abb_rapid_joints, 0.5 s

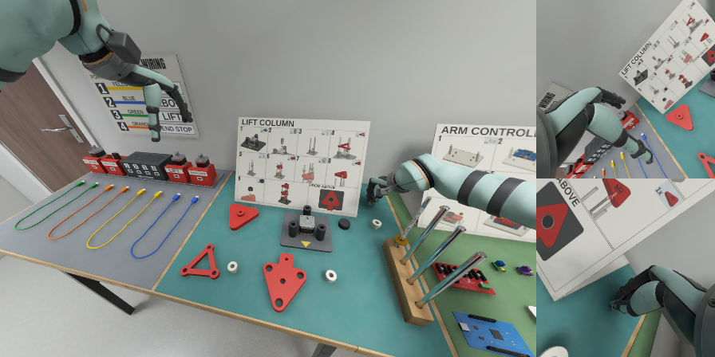R joints 93 56 -85 74 -115 51 -162, 690 -204 32, 1 0 -100, 96 27 1, 2, tips 13 31 105, 20 45 106, 5 46 105. L joints 110 89 -53 107 131 -115 84, 483 285 343, 0 0 -100, -100 0 0, 81, tips 13 10 103, 18 -89 104, 3 -90 105. Torso joints 184. Base. Camera 191 21 464, 77 20 -60, 22 -97 -5
T_ROB_R: MoveAbsJ [92.8,55.7,-85.2,73.8,-114.7,50.7,-162.2], vmax, fine, tool0;
T_ROB_R: g_MoveTo 1.7;
T_ROB_R: Set_thumb [13.1,31.2,104.8];
T_ROB_R: Set_index [20.0,44.5,106.0];
T_ROB_R: Set_middle [5.0,46.4,104.6];
T_ROB_L: MoveAbsJ [109.6,89.1,-53.3,107.5,131.3,-115.0,84.5], vmax, fine, tool0;
T_ROB_L: g_MoveTo 80.6;
T_ROB_L: Set_thumb [12.7,10.3,103.3];
T_ROB_L: Set_index [17.8,-89.0,104.3];
T_ROB_L: Set_middle [3.4,-89.5,105.2];
Set_torso [184.0];
Set_base [0.0,0.0,0.0];

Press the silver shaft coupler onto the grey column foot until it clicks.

T_ROB_R: MoveAbsJ [92.7,55.7,-85.2,73.7,-114.6,50.7,-162.2], vmax, fine, tool0;
T_ROB_R: g_MoveTo 0.0;
T_ROB_R: Set_thumb [14.1,45.1,100.9];
T_ROB_R: Set_index [18.1,35.4,102.6];
T_ROB_R: Set_middle [5.1,40.0,102.9];
Set_base [0.3,0.1,0.0];
